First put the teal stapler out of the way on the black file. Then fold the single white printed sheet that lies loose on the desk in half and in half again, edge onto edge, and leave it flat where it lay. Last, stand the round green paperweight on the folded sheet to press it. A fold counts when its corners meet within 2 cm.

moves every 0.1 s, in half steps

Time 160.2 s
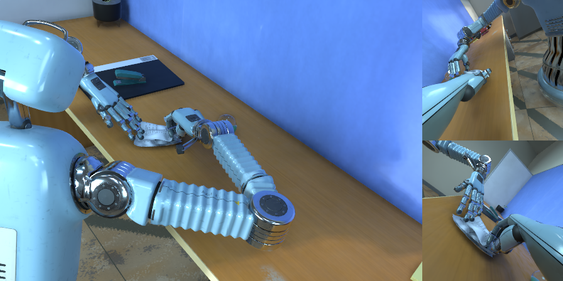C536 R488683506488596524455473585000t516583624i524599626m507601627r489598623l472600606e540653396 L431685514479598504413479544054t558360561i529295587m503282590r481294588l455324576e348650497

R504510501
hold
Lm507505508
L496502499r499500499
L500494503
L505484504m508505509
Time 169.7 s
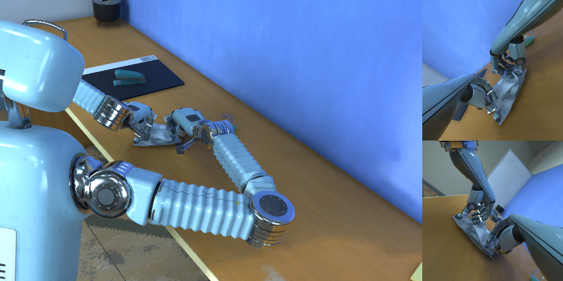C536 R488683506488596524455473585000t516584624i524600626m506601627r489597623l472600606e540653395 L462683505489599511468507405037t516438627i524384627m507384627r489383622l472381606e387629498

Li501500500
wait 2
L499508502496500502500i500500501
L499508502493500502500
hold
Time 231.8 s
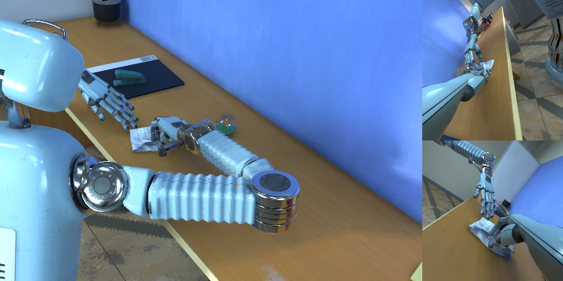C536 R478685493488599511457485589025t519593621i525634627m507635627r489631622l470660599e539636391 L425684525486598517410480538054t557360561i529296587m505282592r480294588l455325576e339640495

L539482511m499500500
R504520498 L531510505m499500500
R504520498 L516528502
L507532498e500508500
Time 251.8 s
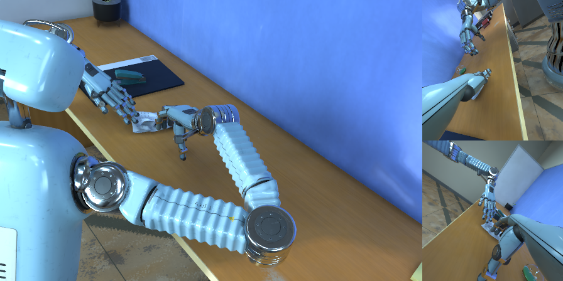C536 R486666480491599506449491585108t516522626i525655627m507655628r489656623l472656603e537646378 L425680527479597516411475537054t557360561i529296587m504282591r480294588l455325576e343637496

R506476529496488492500 L506536495
R506476529496486492500 L501532496e494510498
R506476529495486494500 L500524497
R504476528495488494500 L498522499
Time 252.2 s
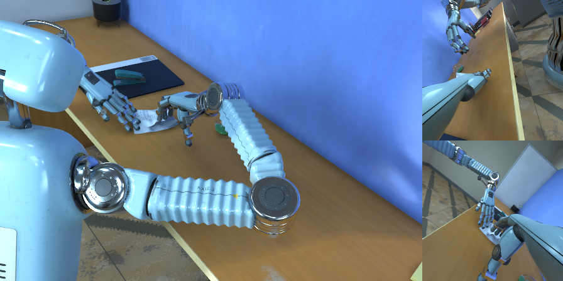C536 R488661486496600501440497580108t516522626i525655627m507655628r489656623l472656603e539638389 L426686526481597516410476537055t557360561i529296587m504280588r480294588l455325576e342639496

R505478531496488492500 L497526500
R505478531496488492500 L497520500m501503506
R503482532495488494500 L497510500m501505509
R502486534495488494500 L499488502m501506511
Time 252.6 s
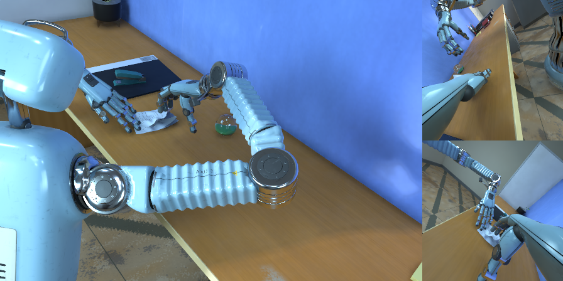C536 R489657492501600497433503574108t516522626i525655627m507655628r489656623l472656603e539629400 L426687526483597515410479537056t557360561i529296586m504279585r480293587l455325576e341641496

R501488536496486492500 L498466506m502506511r500501501
R498490536498486493500 L498450513m501505509
R494494538498488493500 L498448526m500502503
R493500540496488495500 L495466554m500498497
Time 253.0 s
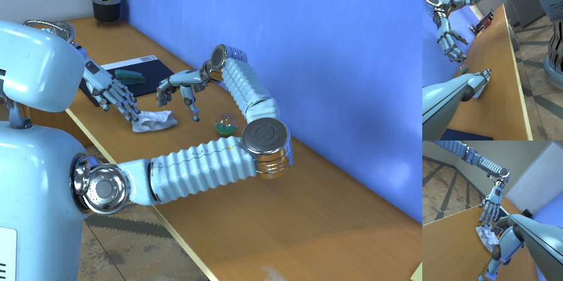C536 R489655501508600494425510566108t516522626i525655627m507655628r489656623l472656603e536618410 L425677531480597516411476538052t557360561i529296586m505285596r480294588l455325576e345637497

R493502540496486495500 L491486576
R493502540498486493500 L490502570m500498496e550492513
R493502540496486492500 L492512551
R493502540495486494500 L493524527
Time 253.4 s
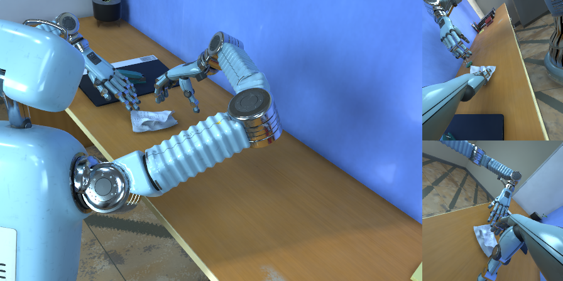C536 R488656510513599491419516556108t516522626i525655627m507655628r489656623l472656603e529609422 L424678544480597515411476538054t557360561i529296586m505283592r480294588l455325576e355636499

R492502541496488495500e470484557 L493538512
R493502537499488494500 L496536505
R495500531498490496500 L499528502
R495500524498492496500 L498524499
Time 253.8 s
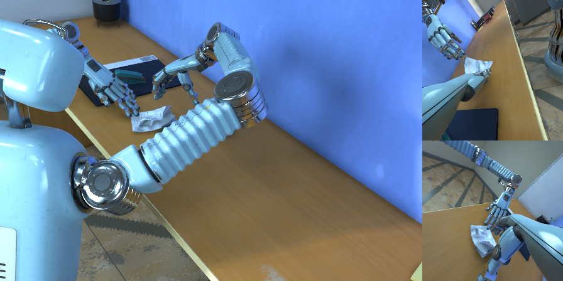C536 R486656518517598490415519548108t516522626i525655627m507655628r489656623l472656603e523606434 L423685546480597516410476537054t557360561i529296586m505281589r480294588l455325576e355639499

R495500516498494496500 L498524499
R498500509 L498518499m500502504
L498514499m500504507
L498510499m500505510
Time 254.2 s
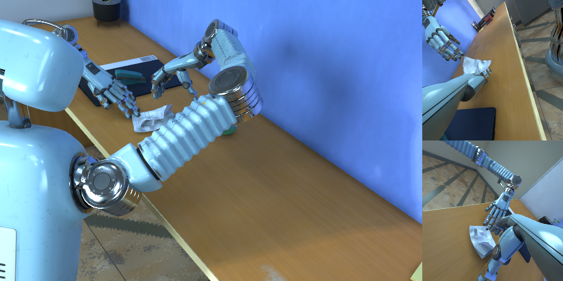C536 R486656519518598490414521546108t516522626i525655627m507655628r489656623l472656603e520606437 L423687545483597515410478537055t557360561i529296586m504279585r480294588l455325576e354641499

R500500500 Lm500506511
R500504500 Lm500506512
R502526501 Lm500507512
R506548502 Lm501507513
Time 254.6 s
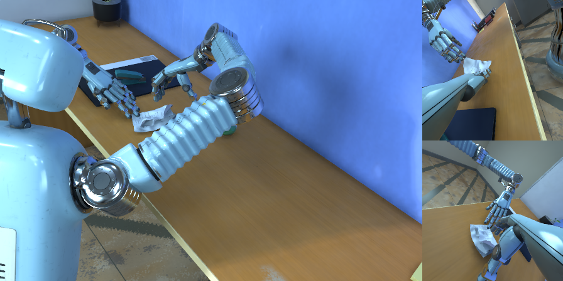C536 R486660520518598490414521547108t516522626i525655627m507655628r489656623l472656603e521606437 L423687545484598515410479538055t557360561i529296586m504280587r480294588l455325576e354642499

R510554500 Lm501508513
R513548500 Lm501508514
R517540500
R519534501 L497512500m501508514
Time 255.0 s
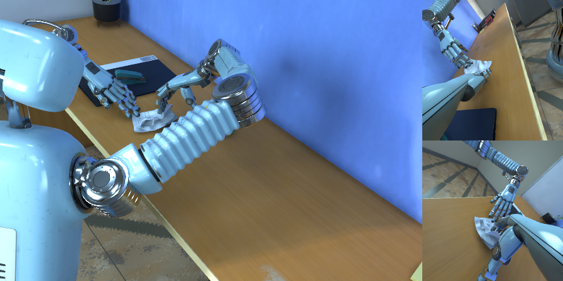C536 R490670519518598490414521547108t516522626i525655627m507655628r489656623l472656603e523609437 L423687545484598515410480538055t557360561i529296586m504280589r480294588l455325576e354642499

R522528501 Lm501509514
R522524501 Lm501509514
R519524501 L497512500m501509514
R516524502 Lm501509514
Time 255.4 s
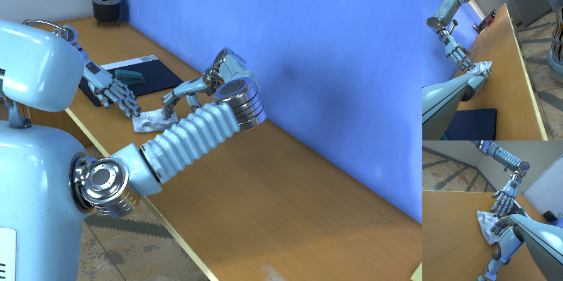C536 R494676520518598490414521547108t516522626i525655627m507655628r489656623l472656603e523612438 L424686545485598515410480538054t557360561i529296586m505281590r480294588l455325576e354642499

R512524501 Lm500510514
R509524502 Lm500510515
R504522501
R501520498 L494512501502500511500
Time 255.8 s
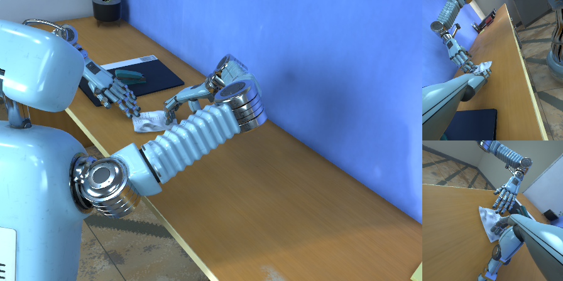C536 R495680520518598490414520547108t516522626i525656627m507655627r489656623l472656603e524613438 L424686545485598515410480538054t557360561i529296586m504282590r480294588l455325576e354642499

R501516498m499500500 Lm501510515
L495514504
Rm499500501 L495514504
Lm502510515
R503510500
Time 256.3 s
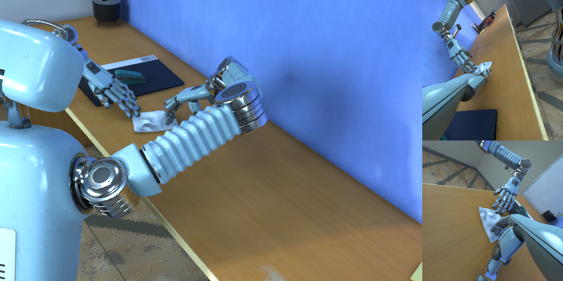C536 R495680520516598492414518547108t516522626i525655627m507655627r489656623l472656603e524614438 L424686545485598515410480538054t557360561i529296586m504282591r480294588l455325576e354642499

R500496500
R494478501 Lm502510515
R489462502
R484454501
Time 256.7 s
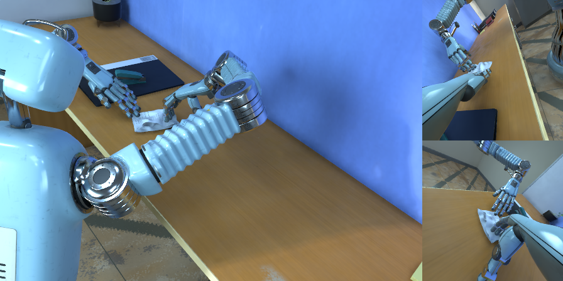C536 R494676520518598490414520547108t516522626i525655627m506655627r489656623l472656603e524612438 L424686545485598514410480538054t557360561i529296586m505282591r480294588l455325576e354642499

R478450503
R470446507e492490504 L492514501
R468450513m501500500e490496510 L492514501m501510516
R472462514
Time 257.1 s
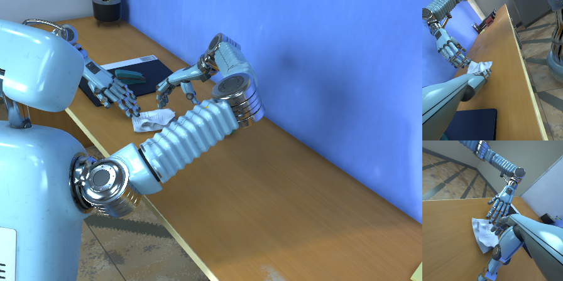C536 R488665521518598490414521547108t516522626i525655627m506655627r489656623l472656603e522610439 L424686545485598515410480538054t557360561i529296586m505282591r480294588l455325576e354642499

R484480511
hold
R500500500
hold
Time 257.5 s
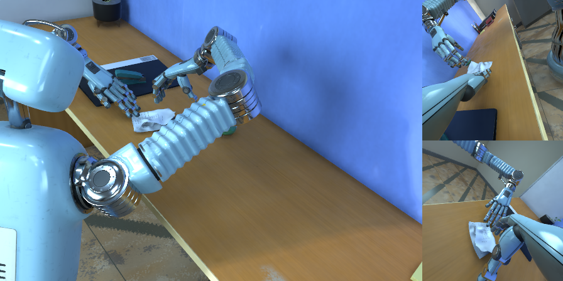C536 R486662522518598490414521546108t516522626i525655627m507655627r489656623l472656603e520609440 L424686545485598515410481538054t557360561i529296586m505282592r480294588l455325576e354642499

R502504501499500502500
R513522510491502506500
R524542518483504510500 Lm501511515
R525550516484504508500 Lm501510514
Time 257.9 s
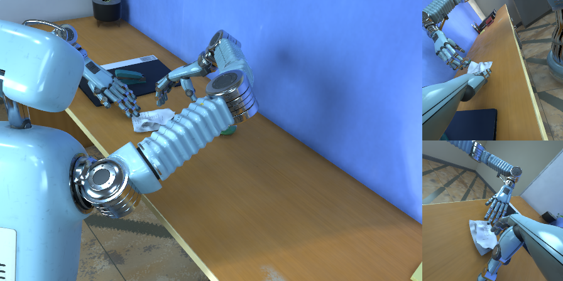C536 R489667524514598483414520546108t516522626i525655627m507655627r489656623l472656603e519611444 L424686545485598515410481538054t557360561i529296586m505282592r480294588l455325576e354642499

R519546511488502506500
R512540507493502502500 L494514501m501510514
R508536506497502500500
R506530502
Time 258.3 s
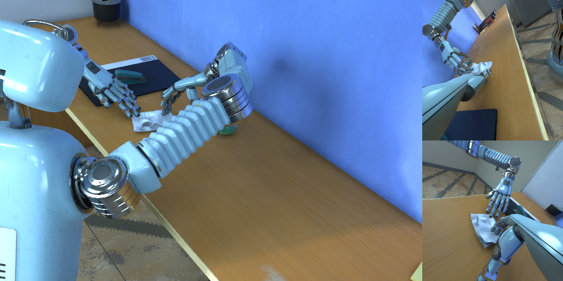C536 R492676525511597477414520547108t516522626i525655627m507655627r489656623l472656603e517616449 L424686545485598515410481538054t557360561i529296586m505283592r480294588l455325576e354642499

R504528501498500499500
R502526501
R500526500
Rm499500500
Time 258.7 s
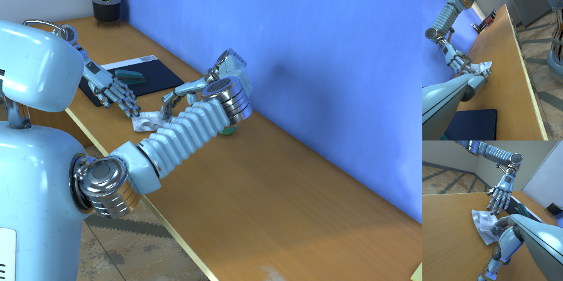C536 R492680525510597478414519547108t516522626i525655628m507655627r489656622l472656603e518618450 L424686545485598515410480538054t557360561i529296586m504283592r480294588l455325576e354642499

R503518500
hold
Rr499499500 Lm502509513
R501510498
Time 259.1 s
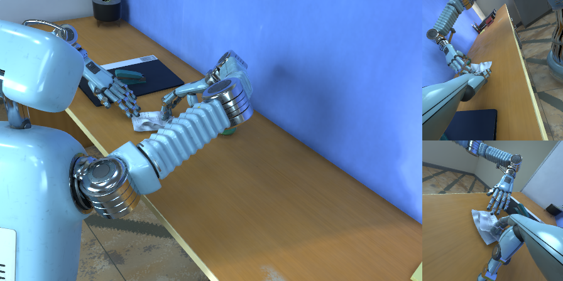C536 R492680525509597478413518547108t516522626i525655628m507655626r489656622l472656603e518618449 L424686545485598515410480538054t557360561i529296586m504283592r480294588l455325576e354642499

R501492498498500493500m498501502
R499472494500500493500 Lm501509514
R498456486505498494500 Lm501509514
R502454477509498494500
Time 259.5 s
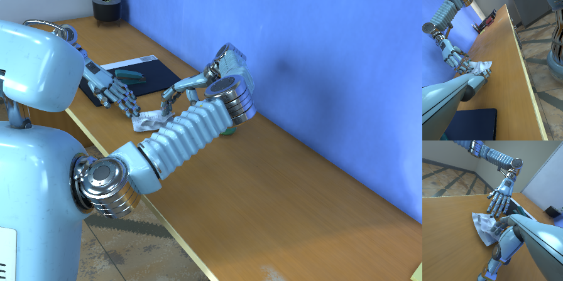C536 R492673523513597481414520546108t516522626i525655628m505656628r488656622l472656603e519615446 L424686545485598514410480538054t557360561i529296586m505282591r480294588l455325576e354642499

R507476473510498493500m501500499r501500500
R511502476510498493500 L494514501
R512522484508498496500
R512530491504498498500
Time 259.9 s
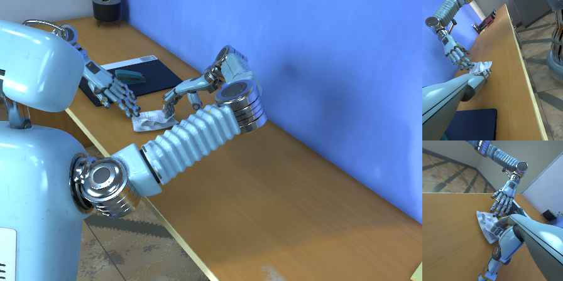C536 R495674519517598488414521547108t516522626i525655628m506656627r489656622l472656603e524613438 L424686545485598515410480538054t557360561i529296586m505282591r480294588l455325576e354642499

R509532494504498498500
R507530498 L494514501
R504526498
R502522501m500499500 L494510501
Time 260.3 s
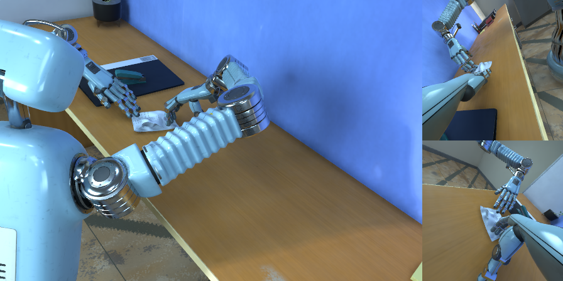C536 R496680519518598490414520547108t516522626i525655628m506656627r489656622l472656603e525615437 L424686545485598515410480538054t557360561i529296586m505282591r480294588l455325576e354642499

R500514500 L494494501
L492474501m501509514
L489460502m501507511
R503510500 L484454501m500503505e498464499
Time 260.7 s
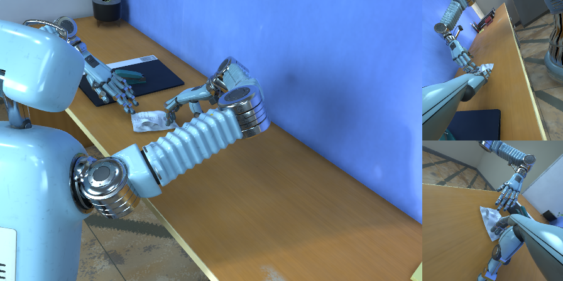C536 R496680519516598491414518547108t516522626i525655627m507655626r489656622l472656603e526615436 L422680545481597515410477538050t557360561i529296586m505290604r480294588l455325576e354639499

Rm500500502 L472460501m500498498
L462468501m499494491
Rm500499502 L474482501m499494491
Lm499495491
